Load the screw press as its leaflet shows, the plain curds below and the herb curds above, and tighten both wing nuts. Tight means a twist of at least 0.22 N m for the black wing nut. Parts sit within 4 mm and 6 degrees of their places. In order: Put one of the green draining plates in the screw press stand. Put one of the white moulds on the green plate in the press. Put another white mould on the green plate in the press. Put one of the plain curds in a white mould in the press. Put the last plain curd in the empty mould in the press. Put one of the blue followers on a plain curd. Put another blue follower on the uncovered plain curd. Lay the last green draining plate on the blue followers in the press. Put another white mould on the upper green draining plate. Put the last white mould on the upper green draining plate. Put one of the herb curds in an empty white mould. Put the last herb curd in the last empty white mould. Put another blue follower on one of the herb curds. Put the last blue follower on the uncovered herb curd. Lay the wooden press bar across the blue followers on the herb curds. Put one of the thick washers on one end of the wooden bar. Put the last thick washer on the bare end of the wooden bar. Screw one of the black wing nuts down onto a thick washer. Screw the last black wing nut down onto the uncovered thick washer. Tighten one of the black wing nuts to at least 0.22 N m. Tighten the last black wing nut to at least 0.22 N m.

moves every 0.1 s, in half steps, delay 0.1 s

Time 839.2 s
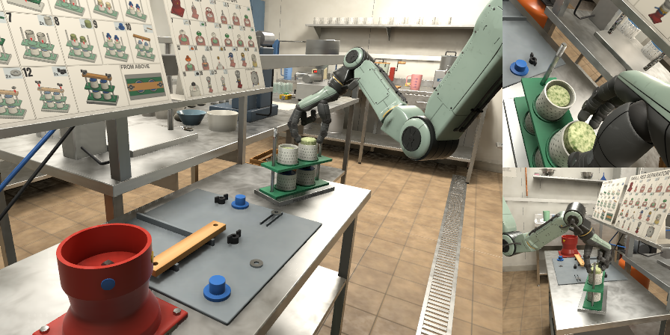C518 R545564529502600500403502523046t519523648i531588650m508588650r486552567e601543454

R498482489500502500500t500501500i500501500r500498504
R492468474r500497507
R484468449500506500500m500501500r500498509
R476474423500510500500r500499507
R469482408500512500500t501500500r500500505
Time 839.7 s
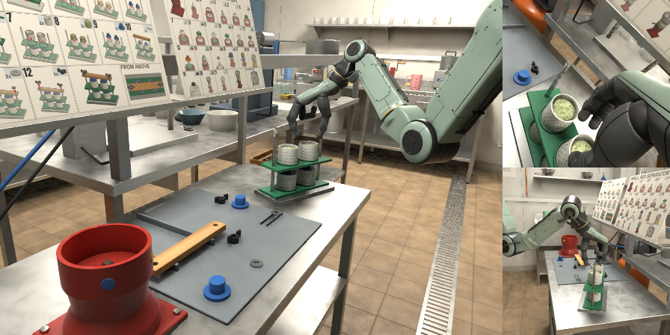C518 R541556515502600500404502529045t519524648i531589650m508588650r487549577e600546447

R465490403498514498500
R465498403498512500500r500500502
R463506405500512500500
R461514406500512500500
R461520406498512500500
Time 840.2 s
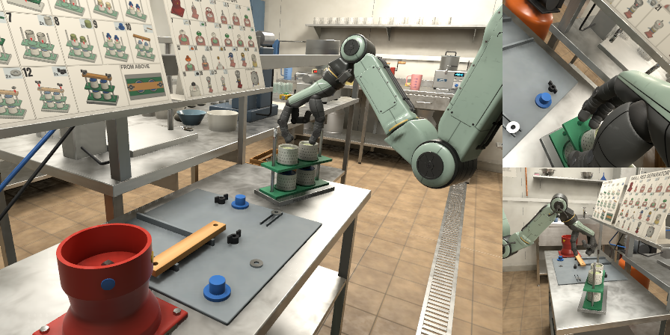C518 R530558488503600500409503541045t520524648i531589650m508589650r486549580e601552428

R460528408498512500500
R458530412500512502500
R458532412500512502500
R458534412500512500500
R456532412500512500500
